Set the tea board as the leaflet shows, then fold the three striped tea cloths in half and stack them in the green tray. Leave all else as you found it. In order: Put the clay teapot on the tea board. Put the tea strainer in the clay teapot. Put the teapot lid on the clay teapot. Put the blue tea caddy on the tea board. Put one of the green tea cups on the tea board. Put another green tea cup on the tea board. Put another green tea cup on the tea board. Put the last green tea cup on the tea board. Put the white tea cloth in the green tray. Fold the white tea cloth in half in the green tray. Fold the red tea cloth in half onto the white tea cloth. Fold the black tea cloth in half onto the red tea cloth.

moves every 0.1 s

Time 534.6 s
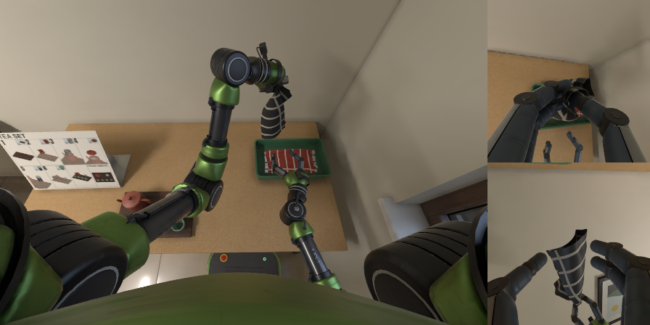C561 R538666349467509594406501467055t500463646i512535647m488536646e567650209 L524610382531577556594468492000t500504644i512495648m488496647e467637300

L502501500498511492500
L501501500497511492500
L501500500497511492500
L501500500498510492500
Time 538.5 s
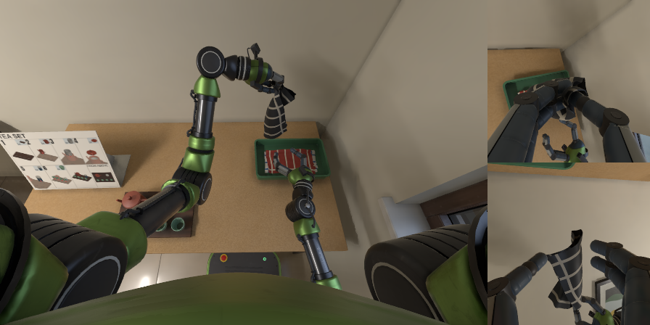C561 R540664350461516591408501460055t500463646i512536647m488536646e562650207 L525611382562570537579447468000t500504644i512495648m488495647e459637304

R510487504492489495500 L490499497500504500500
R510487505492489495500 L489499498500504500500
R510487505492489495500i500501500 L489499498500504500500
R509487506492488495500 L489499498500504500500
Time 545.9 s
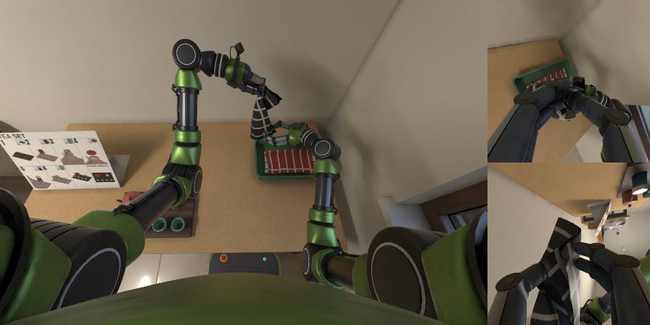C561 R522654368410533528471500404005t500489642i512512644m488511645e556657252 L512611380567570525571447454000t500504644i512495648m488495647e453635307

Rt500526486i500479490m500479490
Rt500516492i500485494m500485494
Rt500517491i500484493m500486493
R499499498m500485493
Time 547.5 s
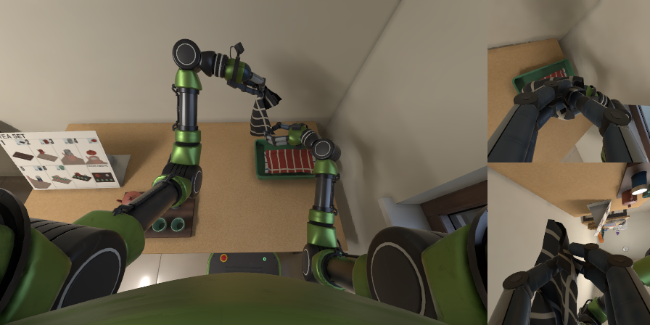C561 R522654367410533528471500404000t500495641i512508645m488506644e556657252 L512611380567570525571447454000t500504644i512495648m488495647e453635307

R504500499500500498500t500520488 L501503497499498500500
R509501498500501497500 L502506496499496501500
R512503498500502495500 L503509495498494501500
R518504498500503493500 L504513494498491502500
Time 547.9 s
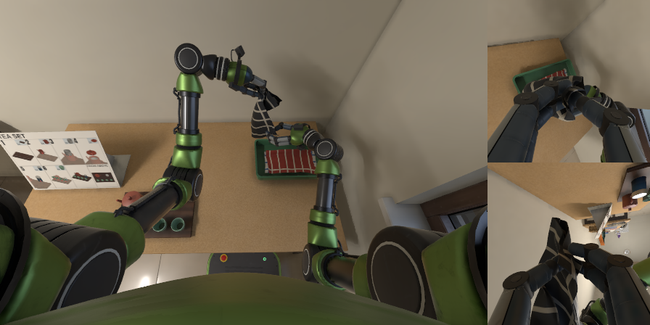C561 R525655367411536529469501405000t500495641i512508645m488506644e556657252 L512613379566571527574447458000t500504644i512495648m488495647e453636305

R522505498499504491500 L505515493497489502500
R526506498499504490500 L506518492497487503500
R528507498499505489500 L507520492496486503500
R530508498499505488500 L508522491496486504500
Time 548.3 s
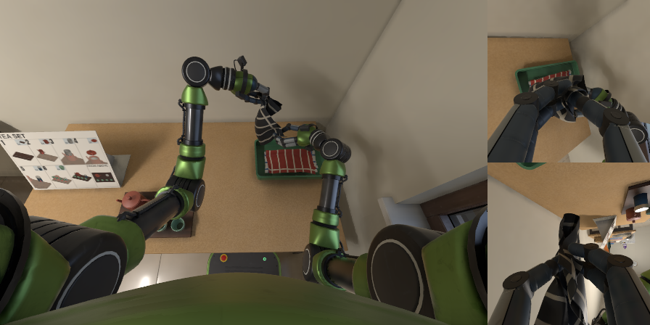C561 R533657367417546533465504406000t500495641i512508645m488506644e556658251 L514619377559574533581448471000t500504644i512495648m488495647e454641299

R530508498499505487500 L508522491496485504500
R530507498499505486500 L509523491496485504500
R530506498499506486500 L509524491495485503500
R530505498499506485500i500481490 L510524490494485503500
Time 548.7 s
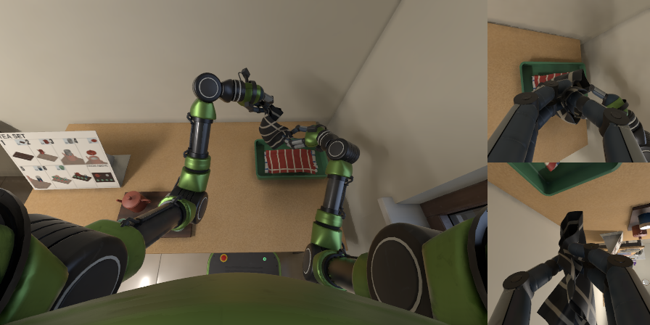C561 R544660367427558537460508409000t500495641i512508645m488506645e557658251 L517627375550578538586451487000t500504644i512495648m488495647e456645291

R529505497498506483500 L510525490492485502500
R529505497498506481500 L511526490491485502500
R528504496497506481500t500520488 L511526490490486501500
R528504496497506481500 L512527490490486502500
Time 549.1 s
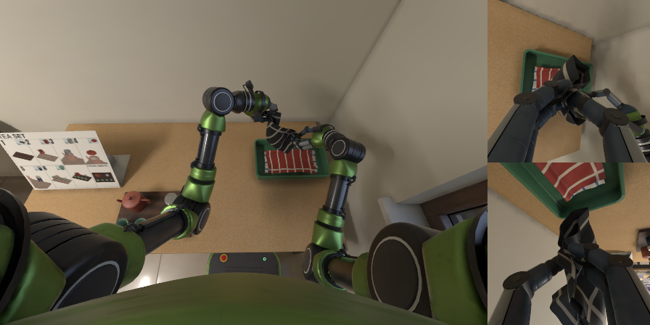C561 R554662367443572540457515411000t500495641i512508645m488506645e557658251 L521635372542583537588452506000t500504644i512495648m488495647e458648285

R528504496497506481500 L512527491490486502500
R528504497497506481500 L512527491490486502500
R528504497497506481500 L511526491490486501500
R527505496497506481500 L511526490490486501500
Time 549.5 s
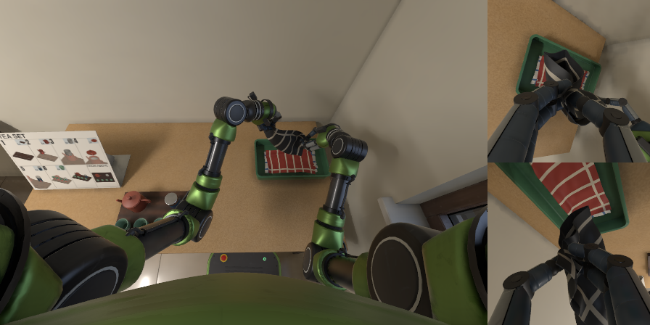C561 R563664366462583540455521413000t500495641i512508645m488506645e557657252 L525645369535588533586456525000t500504644i512495648m488495647e460650281

R526506495497505481500m500482490 L511527490490486502500
R524507495496504482500 L511528491491488502500
R521507496494503484500 L511528491492490503500
R518508496492503486500 L510529491493491503500
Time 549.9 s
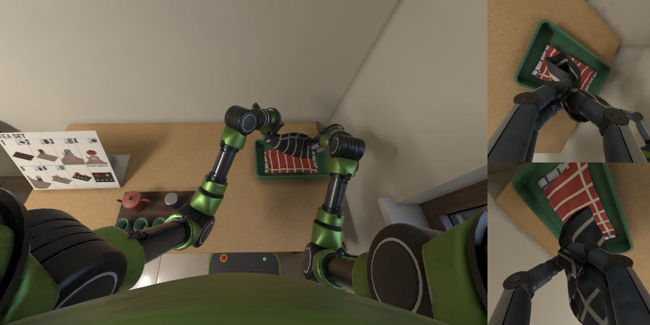C561 R572667365480591537455526414000t500495641i512508645m488506645e557657252 L528654367529592528583462541000t500504644i512495648m488496647e461651277

R517508496491502487500 L510529491494492504500
R516509496491502487500 L509529491494492503500
R515509496491502488500 L509528492494493503500
R514508496492502488500 L508526492494493503500
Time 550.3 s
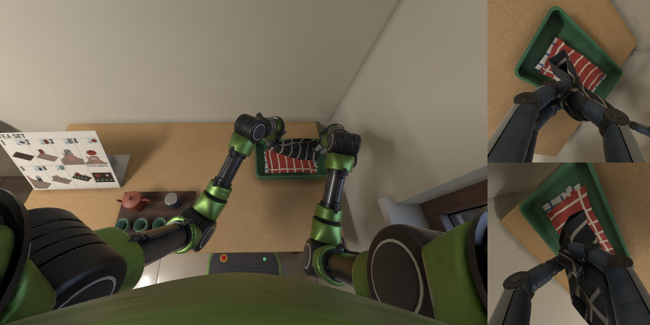C561 R577670364494596528457523413000t500495641i512508645m488506645e557657255 L531664364523594524580468550000t500504644i512495648m488496647e462651275

R512507496492502489500 L507524493495494503500
R511507496493502490500 L506520494495495502500
R510506496494501492500 L505518494496496502500
R508505497495501493500 L504515495497496502500
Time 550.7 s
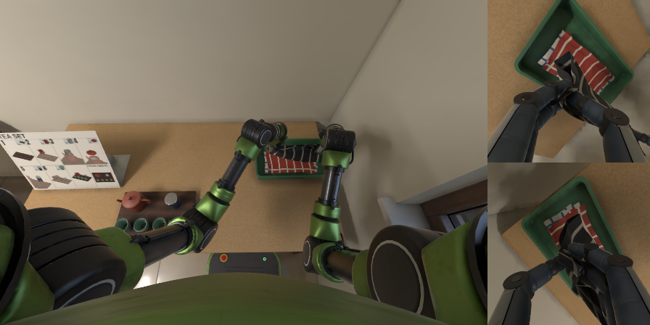C561 R581673363505598521458521412000t500495641i512508645m488507645e557657257 L534671362519596520578473556000t500504644i512495648m488496647e463651274

R507504497496501494500 L503512496497497502500
R505503498 L501509496498497501500
R504501498498501497500 L500506497498498501500
R503500499 L499504498
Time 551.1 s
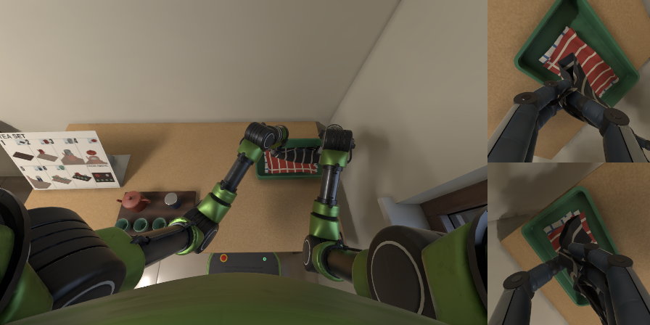C561 R583674362509598518458520412000t500495641i512508645m488507645e557657258 L535674361518597518577475559000t500504644i512495648m488496647e464651274

hold
R501499499500500499500
hold
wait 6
R501499501 L497499501
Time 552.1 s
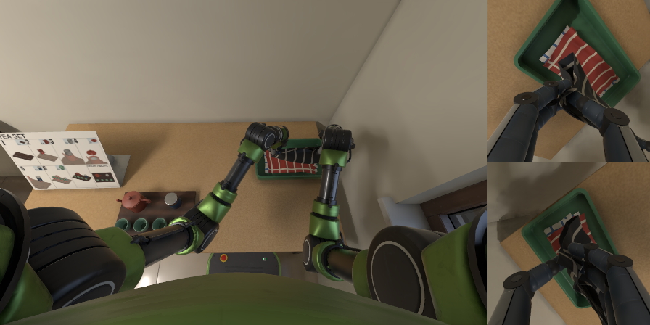C561 R583674362510598517458520411000t500495641i512508645m488507645e557657258 L535674361517597517577476560000t500504644i512495648m488496647e464651274

R500499504 L497500503
R500499507 L497500506500499500500
R500500511 L498501509
R499501515500499500500 L498502512500498500500
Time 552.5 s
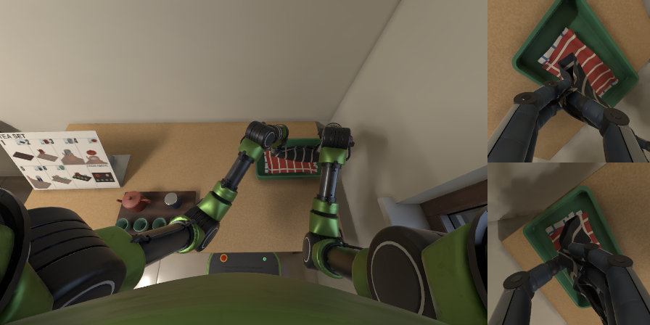C561 R583674365510598517458520411000t500495641i512508645m488507645e557657260 L535675363517597517576476560000t500504644i512495648m488496647e465651275

R499501518 L498502514
R498501521 L498502517500498500500
R498502523500499500500 L499502518
R498502525 L499502519500498500500
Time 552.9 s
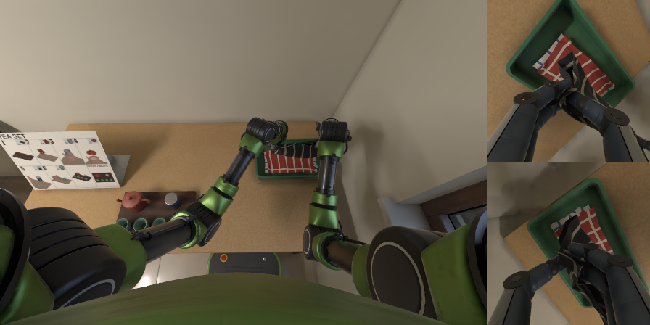C561 R582675371510598517459520411000t500495641i512508645m488507645e558655265 L535676369517597517575476562000t500504644i512495648m488496647e466649278

R498502525501498500500 L499503520500498500500
R498502525 L499503520500498499500
R498503525 L499504520500498499500
R498504525500499500500 L499504520500498499500
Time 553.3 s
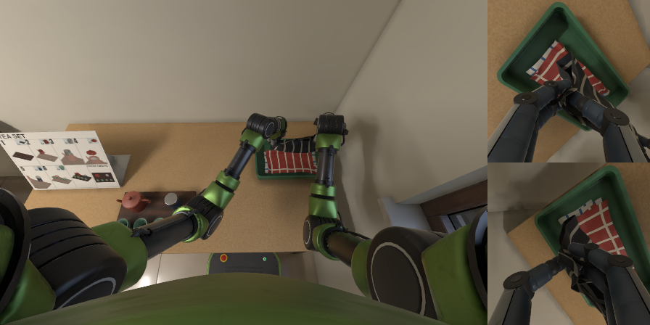C561 R582677380510598517461520410000t500495641i512508645m488507645e558654272 L535677375517597517573475563000t500504644i512495648m488496647e468647282

R498505524500499500500 L498504520500497500500
R498506524500498499500 L498506520499497500500
R499506524 L498506519500497500500
R499507523 L499507519500497499500
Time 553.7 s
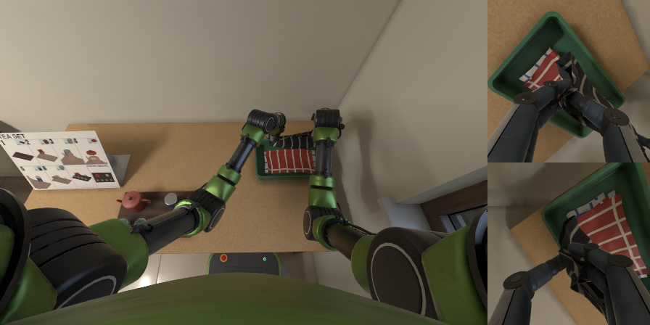C561 R582679388510598517463520409000t500495641i512508645m488507645e559651278 L535679382517597517571476566000t500504644i512495648m488496647e469645287

R499507523501499500500 L499507519500497499500
R499508522500499500500 L499508518
R499509522 L498509517500497499500
R499512519500499500500 L498512515
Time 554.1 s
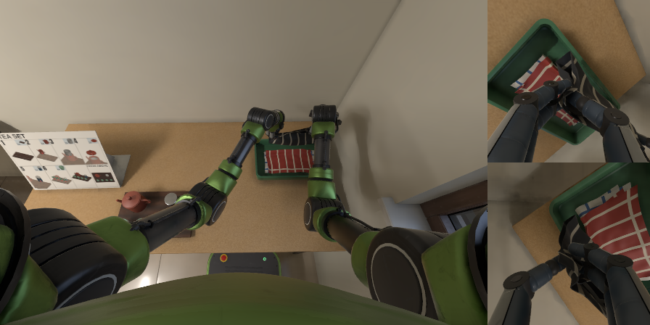C561 R581682395510598517463519409000t500495641i512508645m488507645e559649284 L535682388517597518569475568000t500504644i512495648m488496647e470642291

R499514515 L498515513500497500500
R499516510 L499516509500498500500
R499516505 L499517504
R499516502 L499515501500499500500
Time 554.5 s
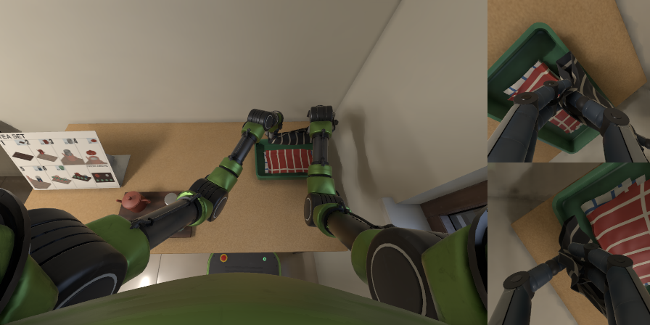C561 R581688399510598517464520409000t500495641i512508645m488507645e560647287 L535688391517597518568476569000t500504644i512495648m488496647e471640293

R499514500 L499514500
R499512500 L499512500500499500500
R499509500 L499509499
R500507500 L499507499
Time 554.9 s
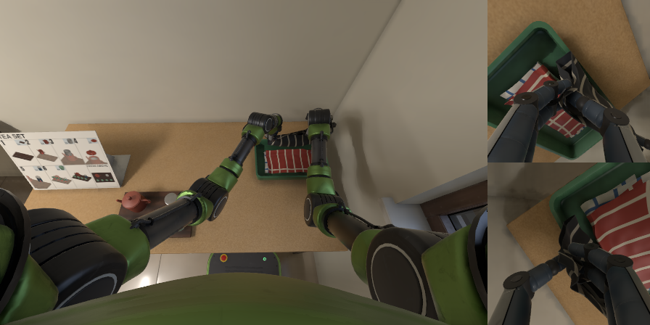C561 R581692399510598517464520409000t500495641i512508645m488507645e559647287 L535692392517597518567476570000t500504644i512495648m488496647e471640294

R500504500 L499505499
R500502499
hold
hold
hold
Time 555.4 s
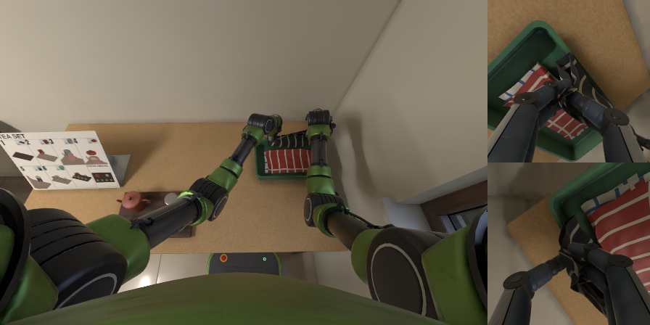C561 R581693399510598517464520409000t500495641i512508645m488507645e559647287 L535693392517597518567476570000t500504644i512495648m488496647e471640294

R499499498 L498500498
R499500496501500500500 L499501497
R499502494 L499502495
R500503492502500500500 L499503494501500500500
R500504491503500500500 L499504492
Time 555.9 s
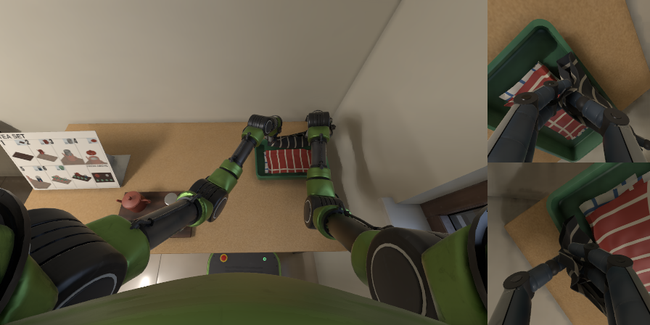C561 R581694398510598518464520409000t500495641i512508645m488507645e559648285 L535694391517597518567476570000t500504644i512495648m488496647e471641293

R500505489504500499500 L499506491502501500500
R500507486504500499500 L499507489502501500500
R500508485504500500500 L498508489503501500500
R500508485505500500500 L498508488503501500500
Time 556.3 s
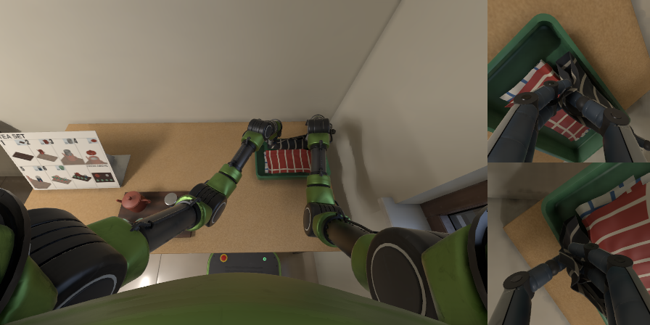C561 R581696394510597522464525410000t500495641i512508645m488507645e559651280 L535696388517597520568474568000t500504644i512495648m488496647e470643290

R500509485506500500500 L498509488504501500500
R500509484507500500500 L499509488505502499500
R500509484507501500500 L499509488505502499500
R500509484507501500500 L499509488505502499500
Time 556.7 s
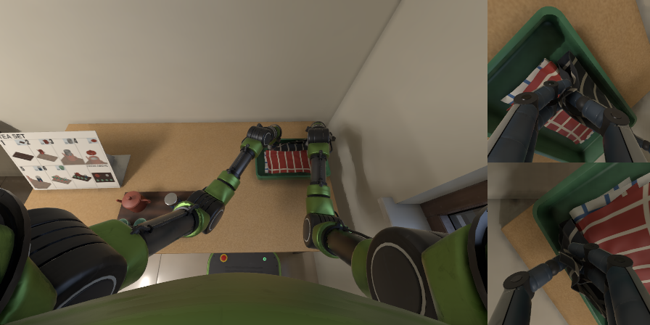C561 R582699390510595529464531412000t500495641i512508645m488507645e558653272 L535699385518595524569470566000t500504644i512495648m488496647e468646285

R500509484507501500500 L499508488505501500500
R500509484507501500500 L499509488506501500500
R500508484507501500500 L499508489506501500500
R500508484507500500500 L499509489506502499500
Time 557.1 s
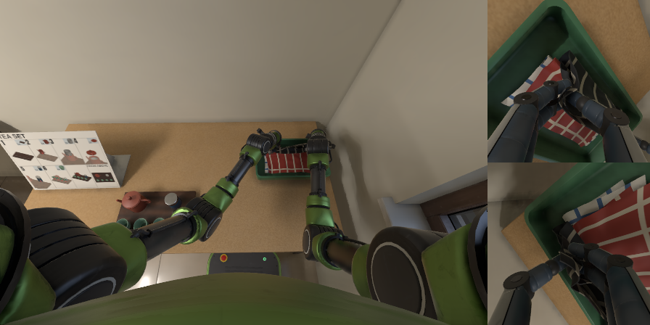C561 R582702385510593536463537415000t500495641i512508645m488507645e557656264 L535702381518594530570466563000t500504644i512495648m488496647e466648281

R499509484506500500500 L499509489505502499500
R500509485506500500500 L499509488505502498500
R500508486506500500500 L499508489504501498500
R500507487506500500500 L499507489504501499500
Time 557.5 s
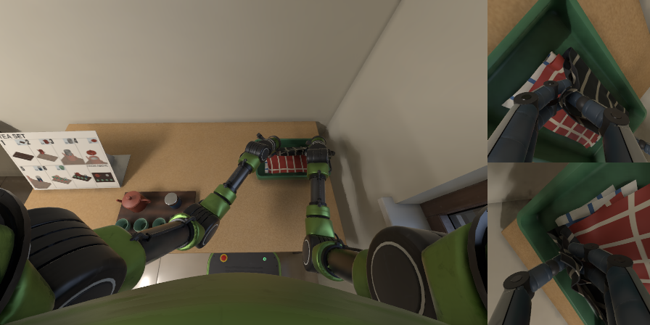C561 R582705381510590542463543418000t500495641i512508644m488507645e557657257 L535705378520592534571462559000t500504644i512495648m488496647e464650276

R499506488505500500500 L499506491504501499500
R500505490504500500500 L499505492
R500504492504500500500 L499504494502501499500
R500503494 L499503496502500499500
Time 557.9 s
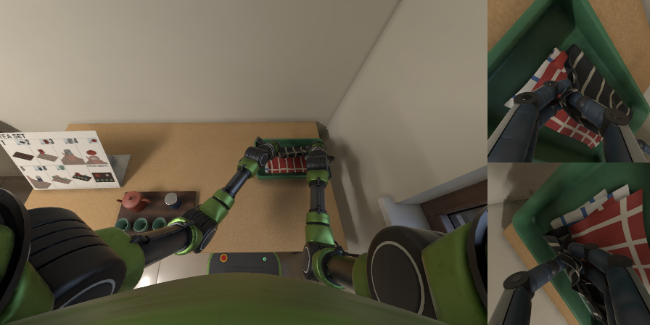C561 R582707378510588547463547420000t500495641i512508644m488507645e556657253 L535707376521590537571460557000t500504644i512495648m488496647e463652274

R500502495 L499502497
R500500497501500500500
hold
hold
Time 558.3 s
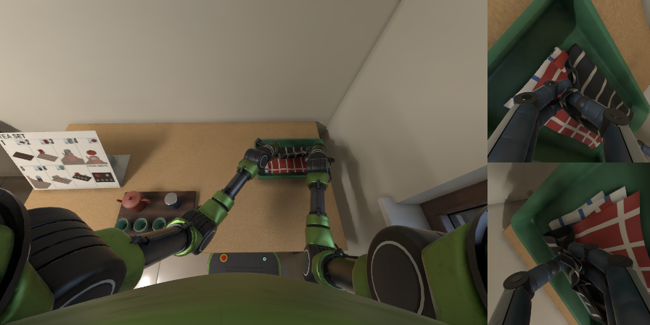C561 R582708377510587548463548421000t500495641i512508644m488507645e556658251 L535708375522590538571458557000t500504644i512495648m488496647e463652273

hold
R499500498 L499500498
R499501497501500500500 L499501497501501500500
R499502495 L499502495
R499503493502500500500 L499502494502501500500
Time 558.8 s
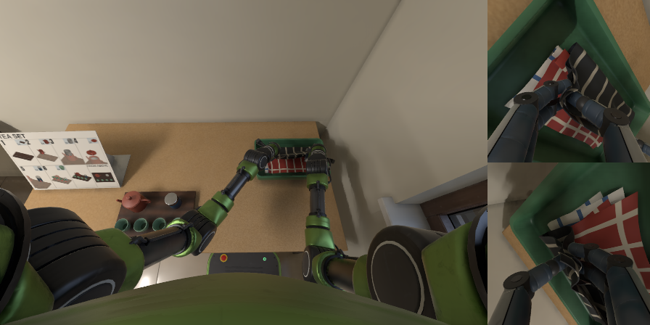C561 R582708376510587549463549421000t500495641i512508644m488507645e556658250 L535709375522590539572458556000t500504644i512495648m488496647e462652272

R500503491503500500500 L499503492502501499500
R500504490504500500500 L500504491503501499500
R500504490504500500500 L500505490503501499500
R499504490 L499505491503501500500
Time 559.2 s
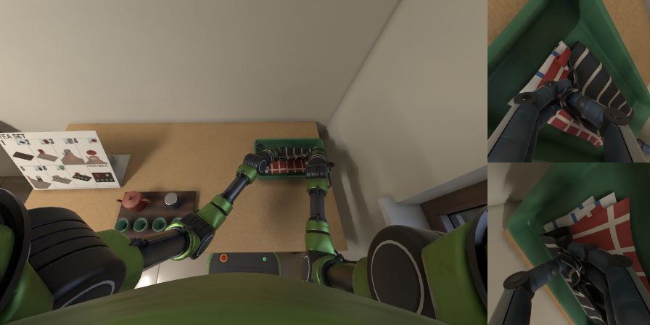C561 R582710373510585552463551423000t500495641i512508645m488507645e555658247 L535710372523588541572456554000t500504644i512495648m488496647e461653270

R499504492503500500500 L499504492
R500503493 L499503493502500500500
R500503495
R500501496501500500500 L499501496
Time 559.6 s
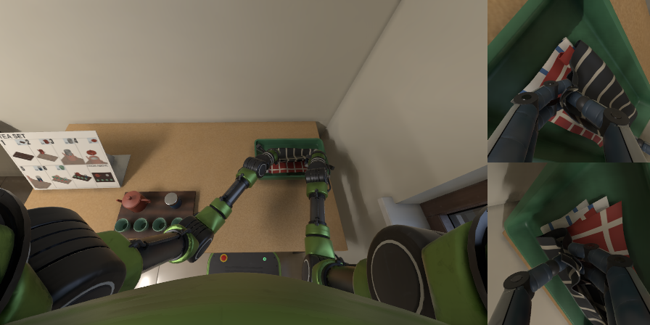C561 R582711372509584554463553424000t500495641i512508645m488507645e555658245 L535711370523587543572455553000t500504644i512495648m488496647e460654268

R500500497
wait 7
R500499500
hold
hold
R500500499 L499501499
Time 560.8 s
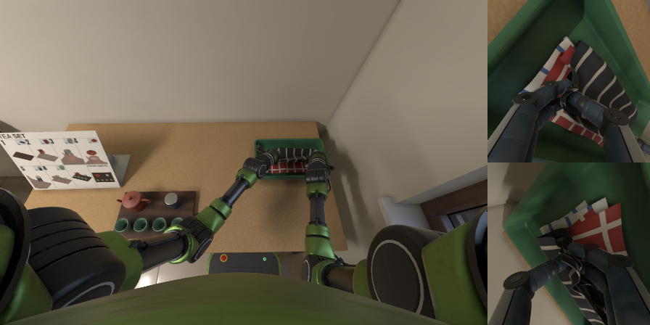C561 R582711371509584554463553424000t500495641i512508645m488507645e555658244 L535711370523587543572455553000t500504644i512495648m488496647e460654268

R499502498 L499502499
R499503498 L499503498
R499504498 L500503498t500473482i500527484
R500501500t500513493i500487494m500487494 L501502499t500481488i500519488m500517490
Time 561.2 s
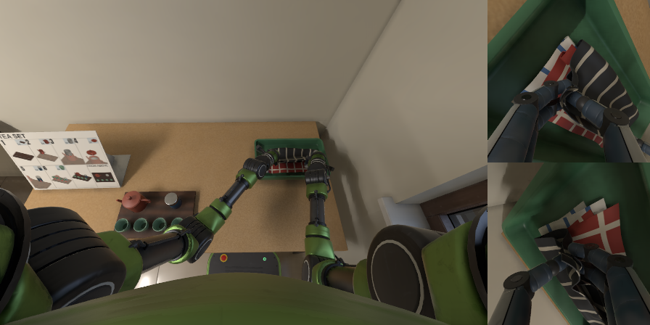C561 R582712371509584554463553424000t500495641i512508645m488507645e555658244 L535712370523587543572455553000t500504644i512495648m488496647e460654268

R501499502t500499501i500499499m500500499 L502500500t500494497i500507495m500506496
R502497503t500488504i500508502m500509502 L503498502t500512501i500490498m500489499
R502497503t500487505i500509502m500509502 Lt500507502i500496499m500496500
Rt500486504i500510502m500510502 L502497501t500516503i500488499m500488500
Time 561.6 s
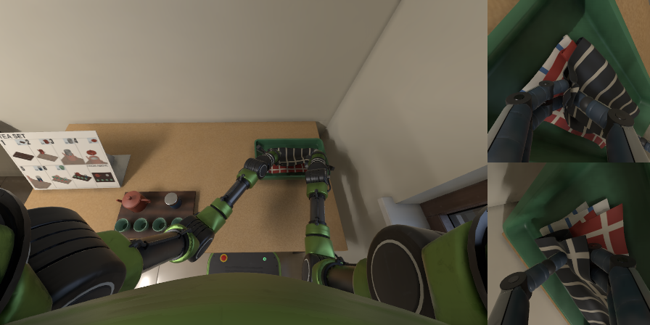C561 R583712372509584554463553424009t500487644i512513646m488513646e555658245 L536713370523587543572455553003t500510644i512490646m488490646e461654269

Rt500493502i500505501m500505501 Lt500510501i500491500m500492500
Rt500498500 Lt500507500i500493500
Li500498500m500498500
hold
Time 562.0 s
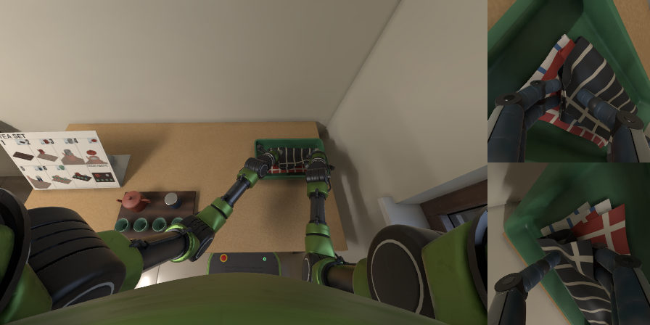C561 R583712372509584554463553424020t500481646i512518647m488518647e555658245 L537712371523587543572455553021t500520645i512482646m488482646e461653269

L500499500
hold
hold
hold
R500498498 L499498497
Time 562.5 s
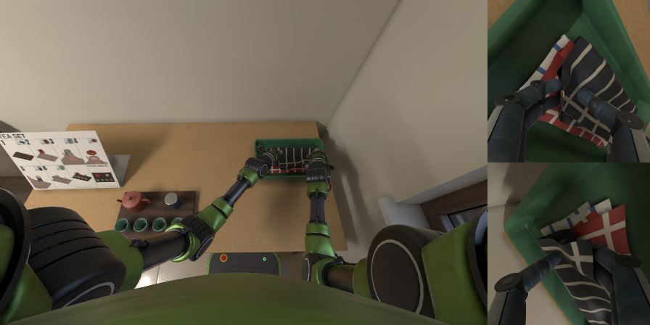C561 R583712372509584554463553424020t500481646i512518647m488518647e555658245 L537712371523587543572455553021t500520645i512482646m488482646e461653269

R500497496 L498498496
R500496494 L497497493500501500500
R500495491 L497496491
R500494489 L496494488
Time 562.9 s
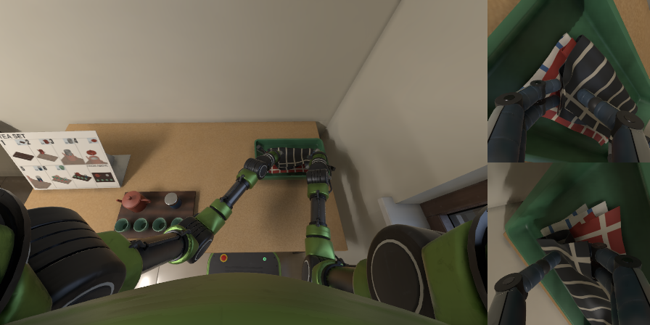C561 R583711371509584554463553424020t500481646i512518647m488518647e555658244 L536711369523587543572455552021t500520645i512482646m488482646e460654268

R501492487 L496492486
R501490485 L495490485
R501489484 L496489485
R500488484 L496488484
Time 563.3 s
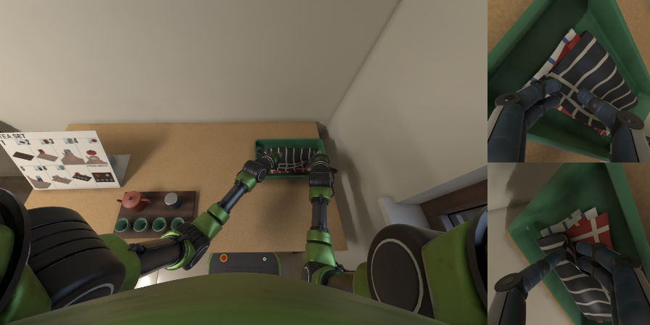C561 R584708366509583554463553424020t500481646i512518647m488518647e554658240 L535709364523587543573455552021t500520645i512482646m488482646e458655264

R500487484 L496487484
R500487484 L496487484
R501486484500501500500t500499500i500501500m500501500 L497486484i500499500m500499500
R501486484499501500500 L497486485500501501500
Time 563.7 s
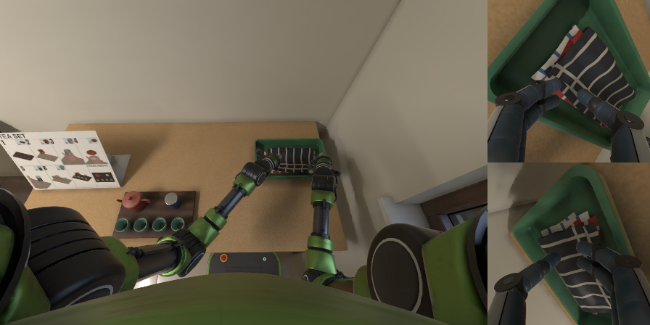C561 R584704361510584554462553424021t500481646i512518647m488518647e552657235 L534704360523587543573455552021t500520645i512482646m488482646e455656260

R501485485498501501500t500498500m500502500 L498486485500501502500t500501500
R500485485498502501500t500499500i500501500 L498486485499502502500i500499500m500499500
R500486485497502501500t500499500i500501500 L498486485499502503500t500502500i500499500m500498500
R500486485497502501500i500501500 L499485486499502503500t500501500i500499500
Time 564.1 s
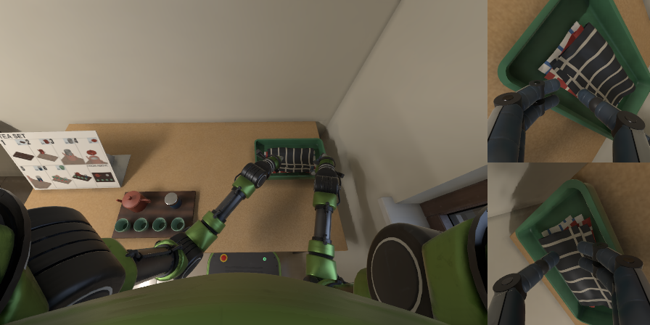C561 R585700357510585552460551424023t500479646i512519647m488520647e551657231 L533700355522588542575457551024t500521645i512481646m488480647e453657257

R500486485497502501500t500499500i500502500m500501500 L499485486499502503500t500501500i500498500
R500485485 L499486485499502502500
R500485485497502501500t500498500m500502500 L498486485499502502500t500501500m500499500
R500486484 L498486485499502502500t500501500
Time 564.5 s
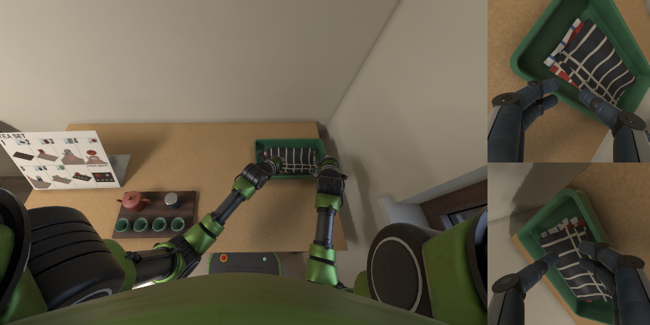C561 R585695352510587549458548423026t500478646i512521647m488521647e550656228 L533696351520589540577460550026t500522645i512479646m488479647e452657255

R500486485497502501500i500501500 L498485486499502503500t500502500i500499500m500499500
R500486485497502501500 L499486486498502503500t500501500m500499500
R500486486t500499500i500501500 L499487486t500501500i500499500m500499500
R500488487498501501500 L499488487499501502500i500499500m500499500
